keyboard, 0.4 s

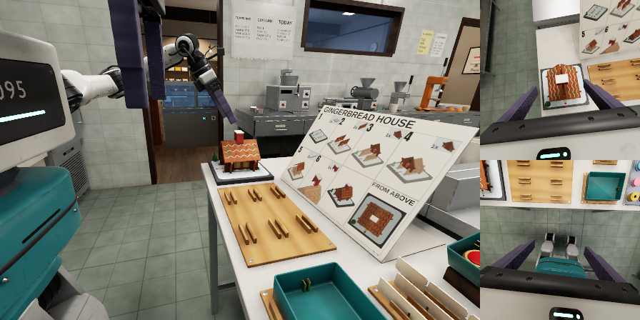R -133 20 339, 0 100 0, 16 0 -99, 128. L -40 117 799, 49 86 14, 27 0 -96, 119. Camera 1193, 1 33 94, 100 -2 0

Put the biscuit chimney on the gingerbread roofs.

L> a44 r15 s3 z9
